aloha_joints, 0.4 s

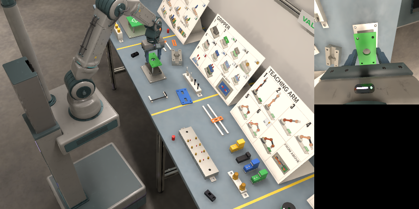R joints 8 25 22 113 -13 44 -56, 508 81 106, 0 1 -100, -98 22 0, 57. Torso joints 526. Base. Camera -222 -993 1160, 39 55 -74, 82 -58 0
[0.140, 0.440, 0.386, 1.974, -0.225, 0.765, -0.978, 0.52, 0.526, 0.000, 0.000, 0.000]

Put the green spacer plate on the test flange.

[0.136, 0.448, 0.383, 1.978, -0.230, 0.751, -0.974, 0.43, 0.526, 0.000, 0.000, 0.000]
